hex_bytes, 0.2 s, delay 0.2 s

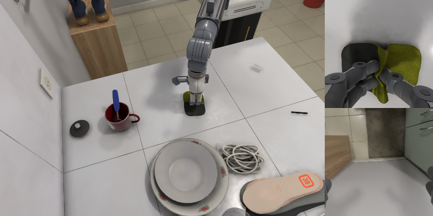R -361 439 959, 0 100 0, 29 0 -96, 126, tips 0 -75 146, 12 74 147, -12 74 147. L 84 666 493, 0 100 0, -1 0 100, 0, tips 0 8 146, 12 -7 147, -12 -6 147. Camera 696, -5 82 57, 100 6 0

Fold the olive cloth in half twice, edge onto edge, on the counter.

8008008008008008000008008008008008008008008008007FC6CF70F9707FD7FFFEC800800800800800800800800800
